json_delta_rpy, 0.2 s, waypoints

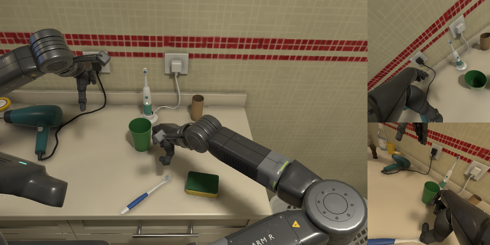R 447 -204 100, -5 34 -94, 93 35 8, 31, tips 16 15 109, 16 78 108, 6 44 74, -10 41 66, -22 39 59. L 546 -6 239, 0 0 -100, -100 0 0, 96, tips 15 12 123, 21 -106 124, 4 -106 125, -13 -107 122, -28 -104 102. Camera -95 -243 759, 71 -4 -70, -2 -100 4

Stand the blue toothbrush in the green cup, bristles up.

{"right": {"position": {"x": -31.9, "y": 9.1, "z": -8.3}, "rotation": {"roll": -4.8, "pitch": -0.2, "yaw": 9.5}, "grip": 0.25, "thumb": {"thumb_x": 0.4, "thumb_y": 5.2, "thumb_z": -2.2}, "index": {"index_x": 0.5, "index_y": -4.7, "index_z": 0.1}, "middle": {"middle_x": 0.0, "middle_y": 0.6, "middle_z": 0.4}, "ring": {"ring_x": -0.1, "ring_y": -0.7, "ring_z": 0.3}, "little": {"little_x": 0.6, "little_y": 0.1, "little_z": 0.2}}, "left": {"position": {"x": 0.1, "y": 0.0, "z": -0.1}, "rotation": {"roll": 0.0, "pitch": -0.1, "yaw": 0.0}}}
